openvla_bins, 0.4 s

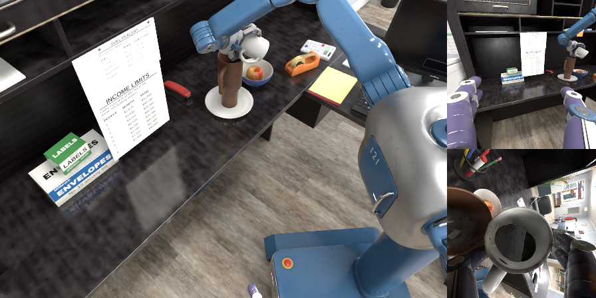R 88 -364 1154, 61 -18 77, 49 -68 -54, 70, tips 0 -47 145, 12 40 146, -12 40 147. L -3 307 624, -57 -62 54, 82 -38 43, 126, tips 0 75 145, 12 -74 147, -12 -74 147. Camera 1000, 1 -61 -80

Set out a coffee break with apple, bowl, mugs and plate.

128 129 115 131 98 144 111 128 128 128 128 128 128 128 128 128 128 128 128 128 128 128 255 128 128 128 128 128 128 128 128 128
